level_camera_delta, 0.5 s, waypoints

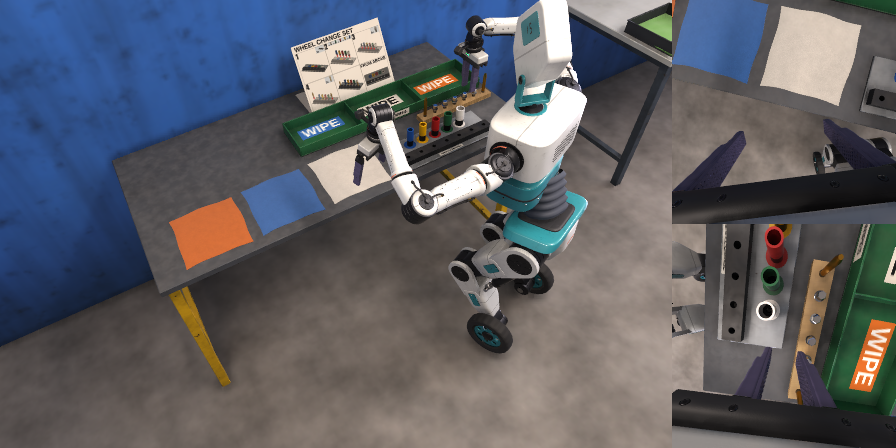R 429 1301 1822, 0 100 0, -47 0 88, 40. L 10 1245 1310, -16 98 13, 64 0 76, 128. Base. Camera 2264, -6 76 65, 100 8 0

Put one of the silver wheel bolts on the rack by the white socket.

R542508581500501500491 L500500500 B500500500
